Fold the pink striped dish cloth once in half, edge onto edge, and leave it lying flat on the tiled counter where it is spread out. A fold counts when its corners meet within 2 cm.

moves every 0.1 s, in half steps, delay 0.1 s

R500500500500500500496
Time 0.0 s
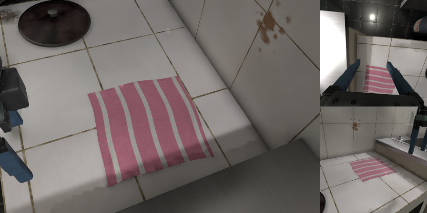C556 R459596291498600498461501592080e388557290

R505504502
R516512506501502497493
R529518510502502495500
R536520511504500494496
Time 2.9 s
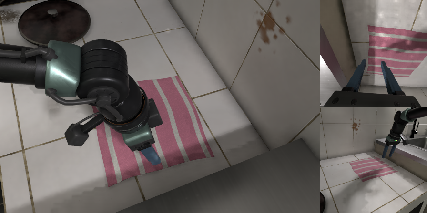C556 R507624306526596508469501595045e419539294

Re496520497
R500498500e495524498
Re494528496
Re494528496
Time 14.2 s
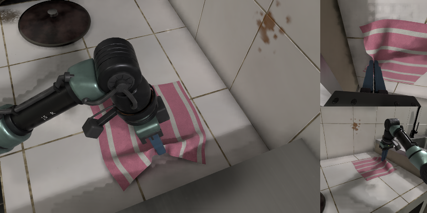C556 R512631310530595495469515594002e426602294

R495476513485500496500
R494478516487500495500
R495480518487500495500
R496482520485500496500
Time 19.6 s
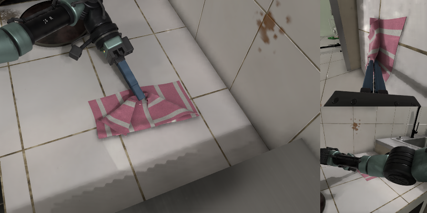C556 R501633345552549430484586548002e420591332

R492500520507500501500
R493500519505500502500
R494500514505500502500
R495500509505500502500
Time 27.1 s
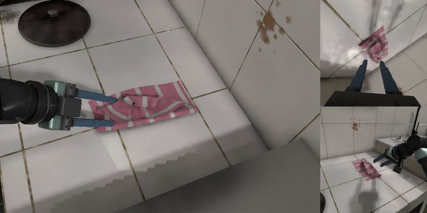C556 R485626326563568539508445583037e386628293

R490508483528500522500
R490508483528500522500
R491510482530500521500
R492512484530498521500
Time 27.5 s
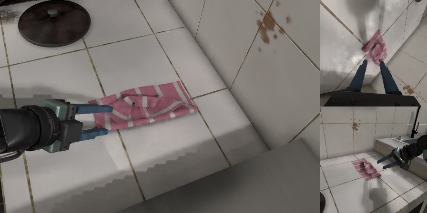C556 R483628323552567554519430569037e387627291

R492512484530498521500
R493510486527500518500
R495508489519500513500
R497506493511500508500
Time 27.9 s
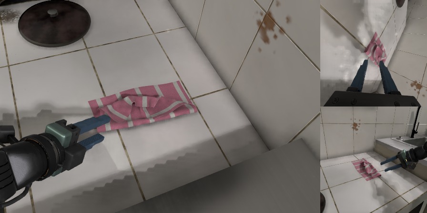C556 R481630319542560568529420553034e388627289

R498502496
hold
R500500500500500500500
hold
R499500503
R497500508502502499500
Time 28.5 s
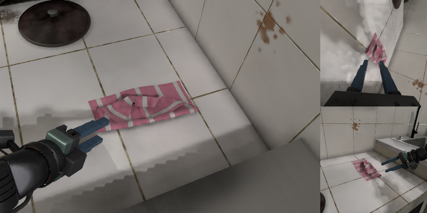C556 R480631319541559570531419550034e389627288

R497504517505502497497
R496506524506502495500
R495508527506504495500
R497508526509504496500
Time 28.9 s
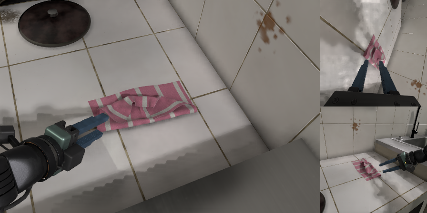C556 R480632323544556571530417547031e386628289

R500508527507502497500
R500508527505502496500
R501510524
R502512523502500499500
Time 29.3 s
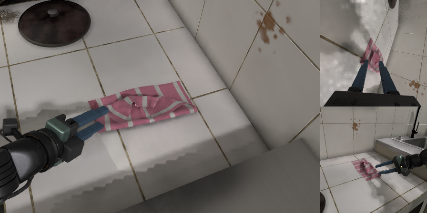C556 R479634329547551572528414542031e381629291

R505510520
R505508515
R504504509
R502502504
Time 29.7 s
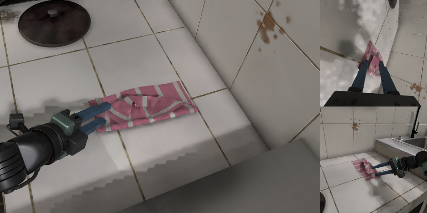C556 R480636333546551573528414542031e380629291

hold
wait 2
R502500504
R504500505
R507500505
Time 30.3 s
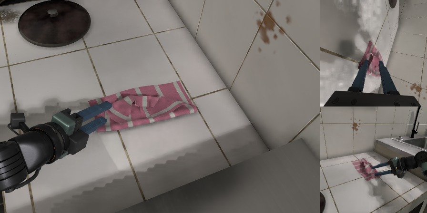C556 R481636333546551573528414542031e381629292

R508500507
R509500509
R508500507
R507500505
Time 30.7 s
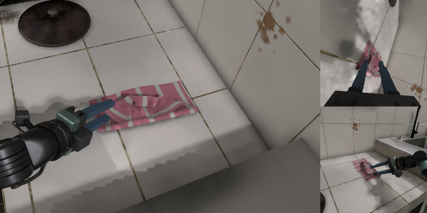C556 R482636335546551573528414542031e382629292

R506500504
R504500503
hold
hold
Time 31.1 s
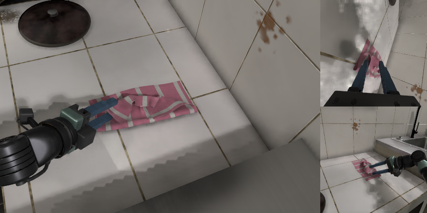C556 R484636336546551573528414542031e383628292

hold
R502500499500500500494
R505500497500500500489
R506500495
R508500494500500500495
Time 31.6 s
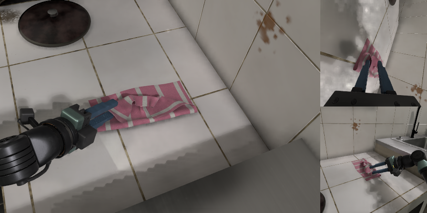C556 R484636336546551573528414542020e384628292

R508502494
R508502494500500500495
R506502495
R505502496
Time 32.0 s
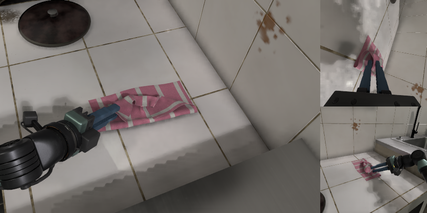C556 R486636334546551573528414542010e385628291

hold
hold
R501502502500500500497
hold
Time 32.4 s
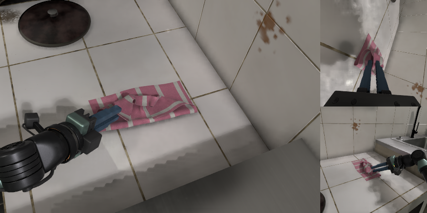C556 R486636334546551573528414542010e386628291

hold
R498500501500500500495
hold
hold
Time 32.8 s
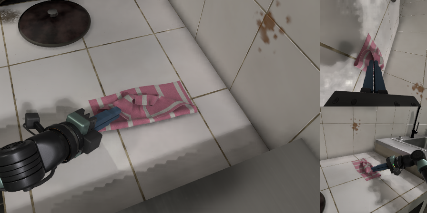C556 R486637334546551573528414542001e386628291

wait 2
R501498502500500500514
R503496505500500500520
R506494508
R510494506
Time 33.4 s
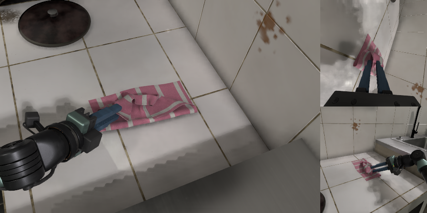C556 R487636335546550573528414542020e386628291

R510496502
R508500498
R505500497
hold
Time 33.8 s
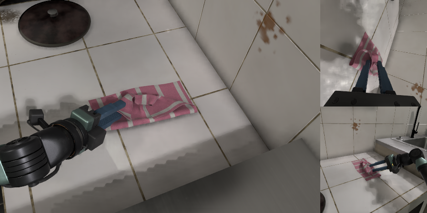C556 R488635335546551573528414542021e388627291

hold
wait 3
R498504501500500500494
R497506499500500500488
R496506497
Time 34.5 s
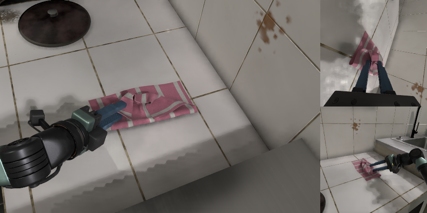C556 R489635335546550573528414542021e388627291

R498506496
R498504496
R498502496500500500491
R498502496
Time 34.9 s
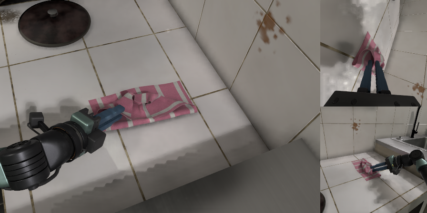C556 R488637335546550573528414542009e387627291

hold
R499502498
hold
hold
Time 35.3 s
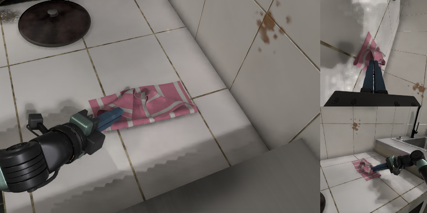C556 R488637334546550573528414542002e387627291

hold
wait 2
R496496495497506499500
R491492486494512496500
R487492482492520493500
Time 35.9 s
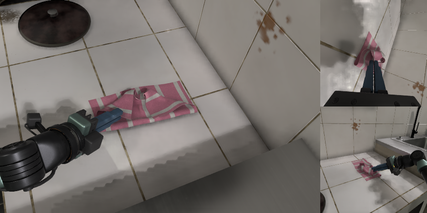C556 R487637333549551571529414542002e386628291

R487492477492524493500
R486494476490528494500
R488498475491530495500
R488500475492530497500
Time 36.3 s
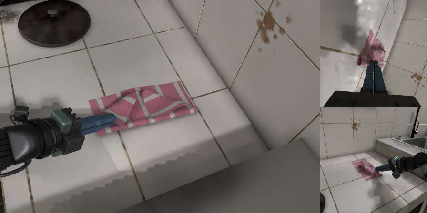C556 R484635328564553556533416542002e376630293

R491500473492530497500
R494502474491530495500
R497502475492530497500
R498502472497530499500
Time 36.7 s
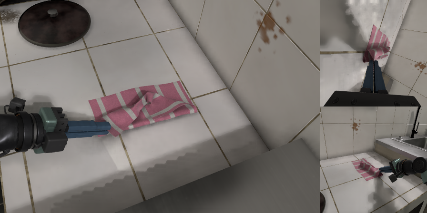C556 R482636323576554537540417539002e366630294

R499502470500528500500
R501506466503528501500
R506508466503526501500
R506510471503522501500
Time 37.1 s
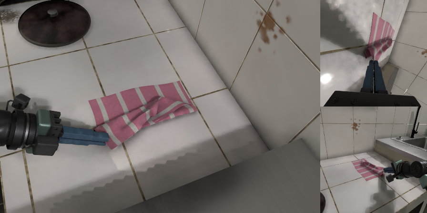C556 R482636316582554520547417529002e362630294

R503506479503516501500
R501504488500508500500
hold
R500500500
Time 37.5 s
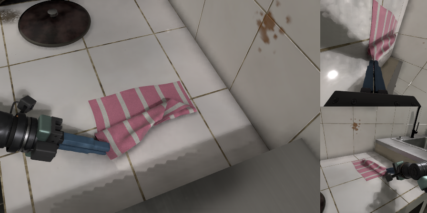C556 R483638312584554512550417524002e362630295

hold
R500498500500500500514
R503500501503500501507
R504500500505498502508
R507500501508496503500
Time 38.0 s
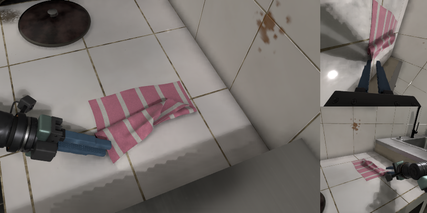C556 R483637313583554513550417523012e362630295

R507498501512492501515
R508498498513486500500
R511500495511482499500
R511500495509480500500
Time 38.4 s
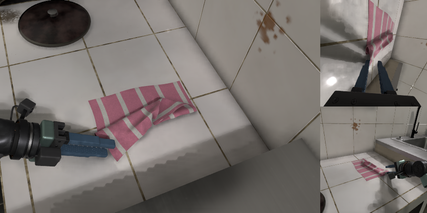C556 R485637313582553522550415520023e364630294

R508500494506478499500
R508500494504478500500
R507500492504478500500
R507502492502482499500
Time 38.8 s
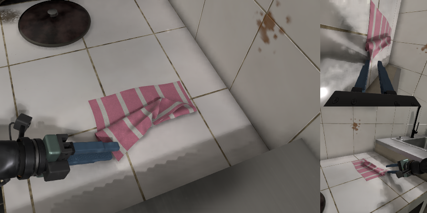C556 R487637311577551538546414523023e368630293

R504500494502488499500
R503500496502494499500
hold
hold
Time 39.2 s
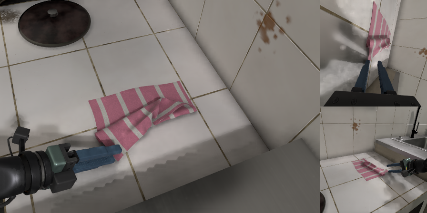C556 R488637310573550546543414526023e372630292

R500496500492498502500
R499494503483496502500
R499492503476494501500
R500490500470492501503
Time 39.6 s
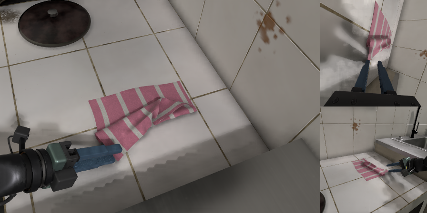C556 R488637310572553544543416532023e373630292

R502490499465492501500
R502492499465492501500
R500496500466488503500
R500498500469484504500
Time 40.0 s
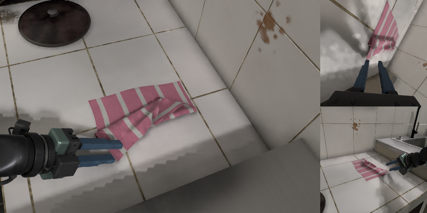C556 R488635309569564534541427554026e378629292

R501502502469482504500
R501500502469482504500
R503500501471482505500
R503502501471480505500
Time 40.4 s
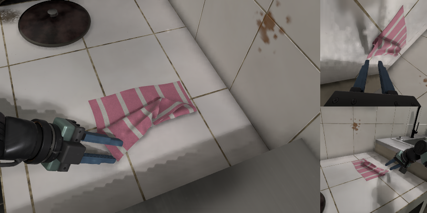C556 R488634309564573526534444575026e385628292

R503502501471480505500e528490493
R503500501469482506500
R503502501469482506500
R503502505471480505500
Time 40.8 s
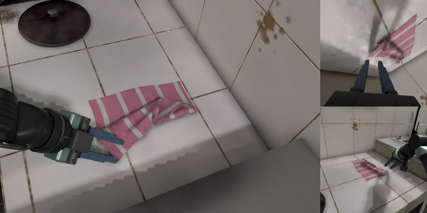C556 R489634308557580517524464590026e391626291

R503504501472480507500
R503504501472478507500
R503510501475476508500
R503512501478478510500
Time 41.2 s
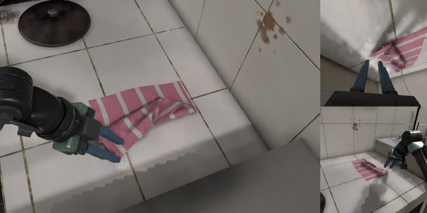C556 R490634309552585509512483598026e397624292

R502512499482482509500
R501508502487486506500
R501504502493492503500
hold
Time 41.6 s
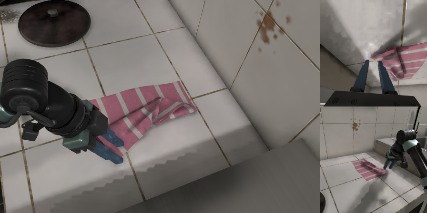C556 R491636309545589502496499600026e401622291

hold
hold
R500502504
R501506506
R500508509
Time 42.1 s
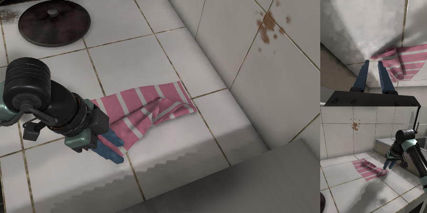C556 R491637309545589502495500600026e401622292

R499508507
R499510503
R498508501
R500506500
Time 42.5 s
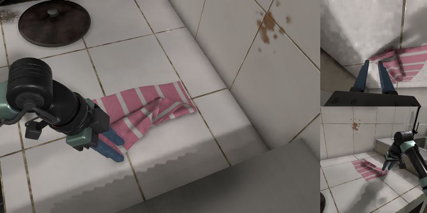C556 R491638311545589502495500600026e400622292

R502506499
hold
hold
R500504500
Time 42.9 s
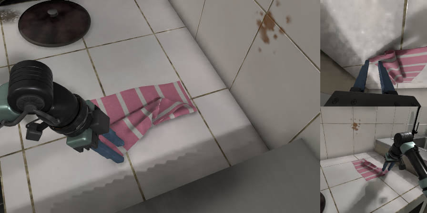C556 R491639311545589502495500600026e400622292

R500506500
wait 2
R499506498500500500494
hold
R500506500
hold
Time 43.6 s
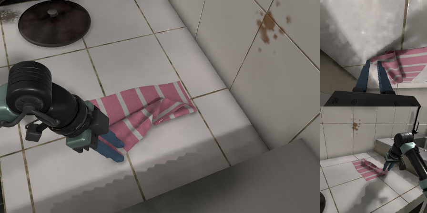C556 R491639310546589502495501600020e399622292

R500506500501500502496
hold
hold
R500506500499500503495
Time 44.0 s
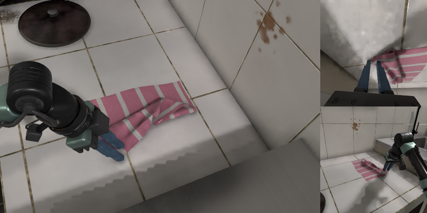C556 R491639310545589502495500600017e400622292

hold
R499506503500500500500
R499506503500500500497
R498506501501500502497
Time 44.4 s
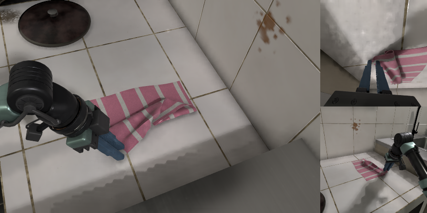C556 R491639310545589502495501600008e400622292

R500506500501500502497
hold
hold
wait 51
R497498499500504500500
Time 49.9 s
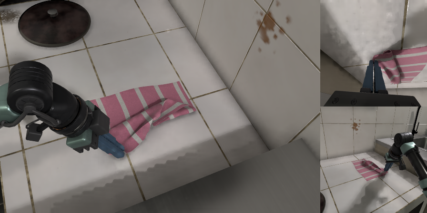C556 R491639310545589502495500600002e400622292

R496492495499506498500
R495486489500510496500
R495482485500514496500
R496488482500514496500
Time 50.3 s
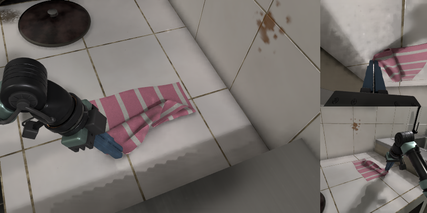C556 R490637309547588499501500600002e399623292

R499496480500514496500
R500500478499514498500
R501500475499516498500
R504500471499516498500
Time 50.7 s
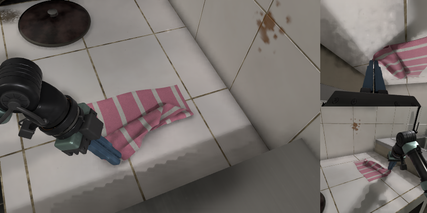C556 R489636304549587494512501599002e398623292

R504500471499514498500
R504500476499510498500
R504502480499508498500
hold
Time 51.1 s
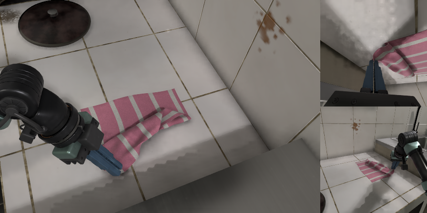C556 R490636299549586489521501598002e398623292

hold
hold
R500492500498496496500
R498484501498490492500
R496476500497484490500
